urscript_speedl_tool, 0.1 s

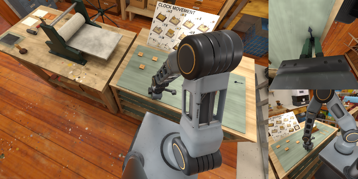R 132 706 298, 0 100 -1, 0 -1 -100, 12. Base. Camera 729, 0 90 44, 100 0 0

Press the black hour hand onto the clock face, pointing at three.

speedl(in_tool([-0.001, 0.000, -0.005, 0.00, 0.00, 0.00]), a=5)
rq_move(255)
set_base([0.000, 0.000, 0.00])
